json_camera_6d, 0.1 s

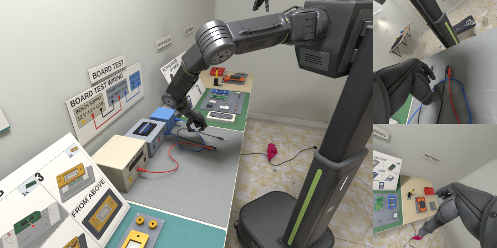R 407 -629 1177, 1 86 52, -46 -46 76, 81, tips 13 -10 103, 18 89 104, 3 89 105, -11 90 102, -24 88 86. L 44 35 933, 1 86 51, -98 11 -17, 7, tips 15 -25 90, 15 -52 91, 5 -36 61, -9 -34 55, -18 -33 49. Base. Camera 596, -1 -85 -52
{"right": {"position": [0.407, -0.629, 1.177], "rotation": [-0.886, 0.247, -0.393, -0.464, -0.456, 0.759], "gripper": 0.081, "thumb": [0.013, -0.010, 0.103], "index": [0.018, 0.089, 0.104], "middle": [0.003, 0.089, 0.105], "ring": [-0.011, 0.090, 0.102], "little": [-0.024, 0.088, 0.086]}, "left": {"position": [0.044, 0.035, 0.933], "rotation": [0.205, 0.502, -0.840, -0.979, 0.110, -0.173], "gripper": 0.007, "thumb": [0.015, -0.025, 0.090], "index": [0.015, -0.052, 0.091], "middle": [0.005, -0.036, 0.061], "ring": [-0.009, -0.034, 0.055], "little": [-0.018, -0.033, 0.049]}, "base": [0.000, 0.000, 0.000]}

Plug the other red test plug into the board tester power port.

{"right": {"position": [0.407, -0.629, 1.177], "rotation": [-0.886, 0.247, -0.393, -0.464, -0.456, 0.760], "gripper": 0.081, "thumb": [0.013, -0.010, 0.103], "index": [0.018, 0.089, 0.104], "middle": [0.003, 0.089, 0.105], "ring": [-0.011, 0.090, 0.102], "little": [-0.024, 0.088, 0.086]}, "left": {"position": [0.056, 0.040, 0.932], "rotation": [0.389, 0.478, -0.788, -0.921, 0.208, -0.329], "gripper": 0.006, "thumb": [0.015, -0.026, 0.090], "index": [0.015, -0.053, 0.090], "middle": [0.005, -0.036, 0.062], "ring": [-0.009, -0.034, 0.055], "little": [-0.018, -0.033, 0.050]}, "base": [0.000, 0.000, 0.000]}
